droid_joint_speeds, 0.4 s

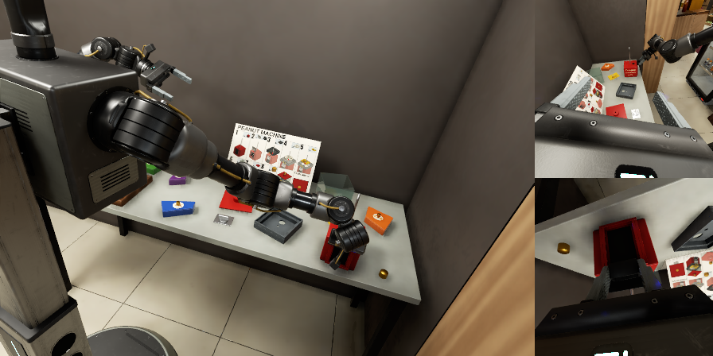R joints 49 13 81 67 51 -83 43, 529 -636 130, 66 8 -75, -13 99 0, 47. L joints 65 42 -48 113 -50 10 -120, 536 71 499, 18 -93 -31, -95 -8 -31, 110. Torso joints 880. Base. Camera -322 -671 841, 79 33 -52, 45 -88 13

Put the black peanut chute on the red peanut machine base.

[0.04, 0.03, 0.22, -0.14, -0.17, 0.17, -0.02, 0.66, 0.00, 0.00, 0.00, 0.00, 0.00, 0.00, 0.00, 0.00, 0.000, 0.000, 0.000, 0.000]
